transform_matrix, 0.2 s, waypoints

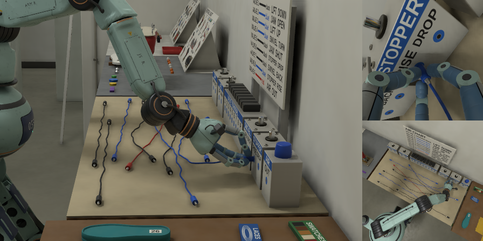R 661 -332 837, 87 2 -49, -49 -1 -87, 13, tips 0 -11 144, 15 7 146, -15 7 146. Base. Camera 401 -1763 1344, 7 96 -28, 100 -6 2
matrix: 0.018 -0.495 0.869 0.661 -1.000 -0.009 0.016 -0.332 0.000 -0.869 -0.495 0.837; gripper: 0.013; thumb: 0.000 -0.011 0.144; index: 0.015 0.007 0.146; middle: -0.015 0.007 0.146
base: 0.000 0.000 0.000

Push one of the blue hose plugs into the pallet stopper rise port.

matrix: 0.018 -0.499 0.866 0.661 -1.000 -0.012 0.014 -0.332 0.004 -0.866 -0.499 0.837; gripper: 0.019; thumb: 0.000 -0.015 0.145; index: 0.016 0.008 0.146; middle: -0.016 0.008 0.146
base: 0.000 -0.001 0.000
